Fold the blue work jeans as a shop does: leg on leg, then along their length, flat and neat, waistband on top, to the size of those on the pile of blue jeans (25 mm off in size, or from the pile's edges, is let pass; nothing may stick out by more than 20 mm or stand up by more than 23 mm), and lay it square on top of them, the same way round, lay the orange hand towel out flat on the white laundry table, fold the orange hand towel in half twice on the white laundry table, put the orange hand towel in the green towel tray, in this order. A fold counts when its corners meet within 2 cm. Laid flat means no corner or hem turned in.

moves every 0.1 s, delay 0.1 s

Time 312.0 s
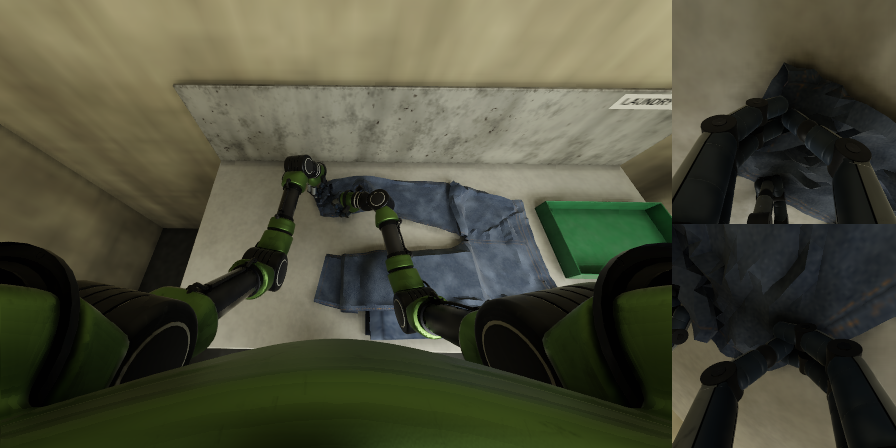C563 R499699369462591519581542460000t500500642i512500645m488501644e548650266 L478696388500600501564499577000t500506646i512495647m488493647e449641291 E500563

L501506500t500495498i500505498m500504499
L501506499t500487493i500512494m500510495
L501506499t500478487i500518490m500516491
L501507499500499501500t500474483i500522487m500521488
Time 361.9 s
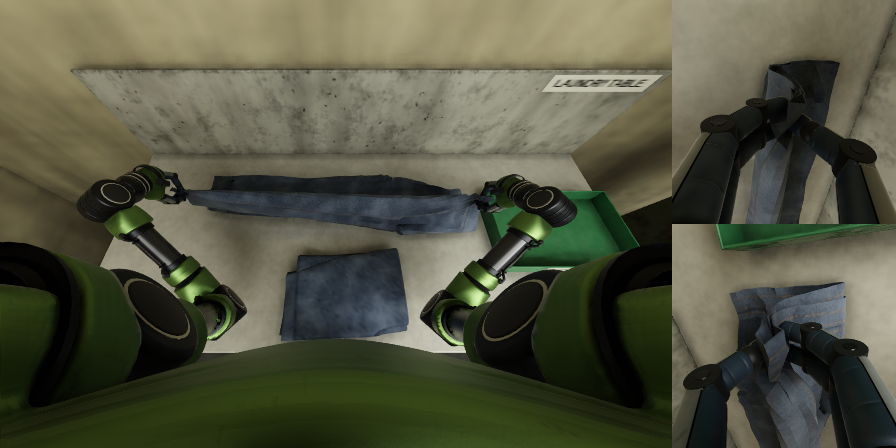C563 R619655349500595530499530405002t500485645i512504646m488504646e566649259 L374646353499593538501462593000t500509645i512495647m488495647e422648263 E500563

hold
hold
hold
hold
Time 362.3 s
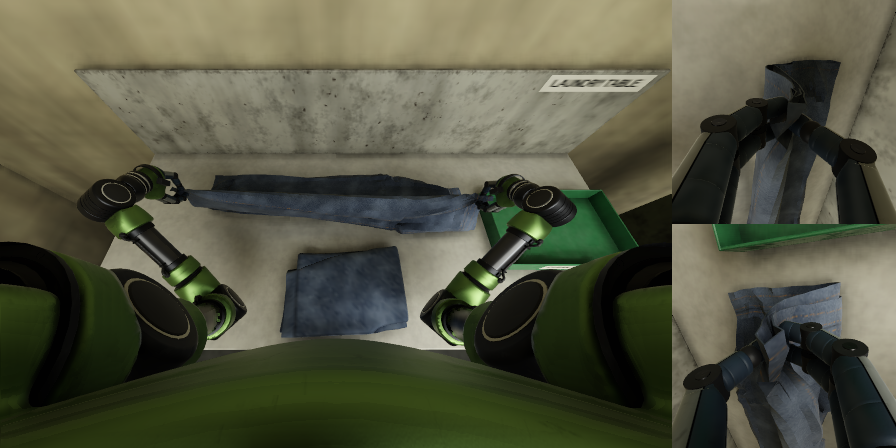C562 R619654351500595531499531405002t500485645i512504646m488504646e566649262 L374646355499592538501462592000t500509645i512495647m488495647e422648267 E500563

hold
hold
hold
hold
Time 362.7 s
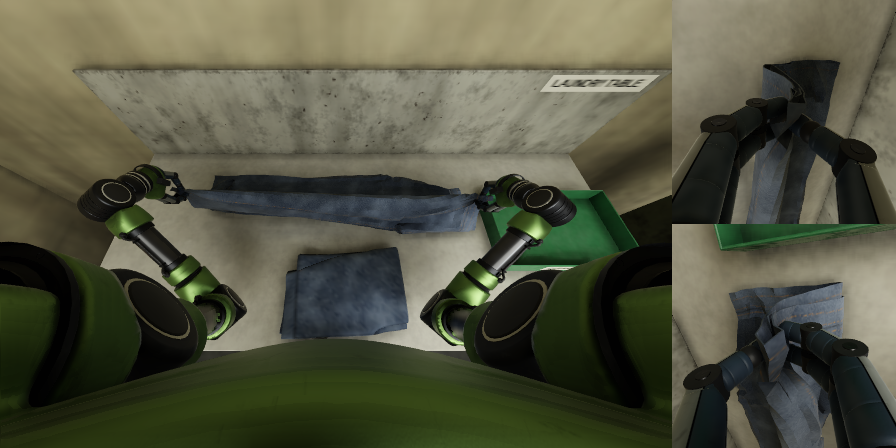C563 R619654350500595531499531405002t500485645i512504646m488504646e566649261 L374646354499593538501462593000t500509645i512495647m488495647e422648266 E500563

hold
hold
R500499499 L500499499
hold
